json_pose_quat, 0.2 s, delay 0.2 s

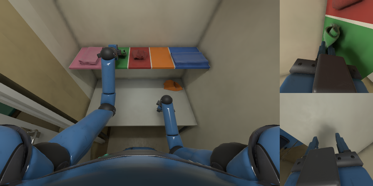R 487 -181 935, 24 -1 -97, 84 -50 21, 60. L 773 174 1306, 90 -1 -44, -44 1 -90, 11. Base. Head 0 54. Camera 103 0 1696, 58 0 -81, 0 -100 0
{"right": {"position": [0.487, -0.181, 0.935], "rotation": [0.064, 0.859, 0.497, 0.105], "gripper": 0.060}, "left": {"position": [0.773, 0.174, 1.306], "rotation": [0.373, -0.598, 0.603, -0.374], "gripper": 0.011}, "base": [0.000, 0.000, 0.000], "head": [0.001, 0.948]}

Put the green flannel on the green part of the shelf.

{"left": {"position": [0.736, 0.173, 1.273], "rotation": [0.342, -0.616, 0.621, -0.344], "gripper": 0.007}}
